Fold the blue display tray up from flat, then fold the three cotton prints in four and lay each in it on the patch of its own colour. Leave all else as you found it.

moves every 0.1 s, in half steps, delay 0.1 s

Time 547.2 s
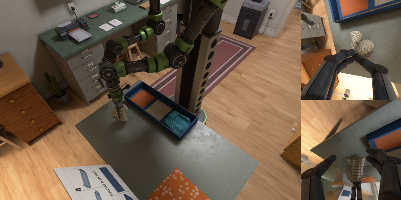C550 R428700449507591460595506530065t500459645i512540646m488541647e499654542 L443694409484594531545534418000t500515644i512501645m488501646e521639439

R563506454471504478500t500509499i500493499m500493499 L511498488500526500500
R563506454472504479500t500503500i500497500m500497500 L509498492
R562506453472504479500t500504500i500495500m500495500
R559508455473504478500t500507499i500495500m500495500
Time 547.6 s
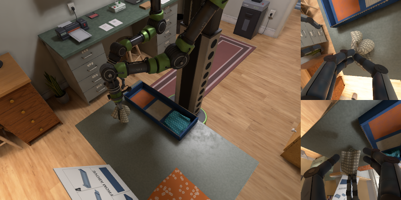C550 R438701441515583446596500527055t500464645i512536646m488537646e501653544 L444693407488594532535535413000t500515644i512501645m488501646e522640439

R556514455475502479500t500518496i500487498m500487498
R545528454t500504500i500497500m500497500
R531544453489500493500t500494502i500503501m500502501
R522556452495500497500t500489502
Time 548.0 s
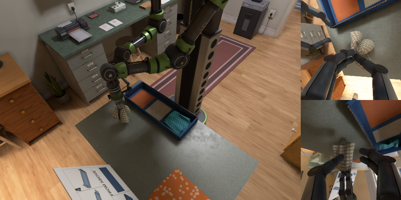C550 R446704432521575437596494526042t500471645i512530646m488531646e501653544 L445693407488594532535534413000t500515644i512501645m488501646e522640439

R516560455
R511544467
hold
hold
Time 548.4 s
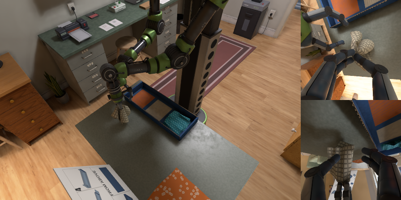C550 R449711426522574437596494526052t500465645i512534647m488534647e498654541 L444693407488594532535535413000t500515644i512501645m488501646e522640439

R498504504
hold
L497502503500502500500
hold
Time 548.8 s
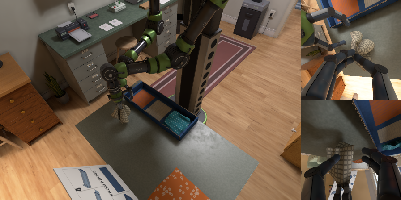C550 R449712426522574436596494526052t500465645i512534647m488534647e498654540 L445693407488594532535535413000t500515644i512501645m488501646e522640439

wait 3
L500500503
R497502505
R495502507 L501500504
hold
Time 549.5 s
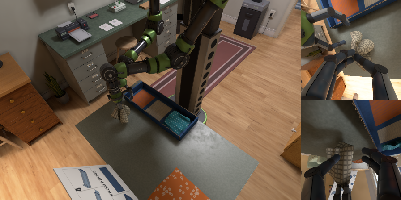C550 R449712426522574436596494526052t500465645i512534647m488534647e498654540 L444693407488594532534535413000t500515644i512501645m488501646e522640439

hold
hold
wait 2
R500510494
R503518485
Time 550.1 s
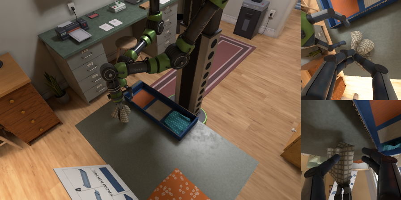C550 R449712425522574436596494526052t500465645i512534647m488534647e498654540 L445693407488594532534535413000t500515644i512501645m488501646e523640439

R503524476
R504526473
R504526473
R504524473
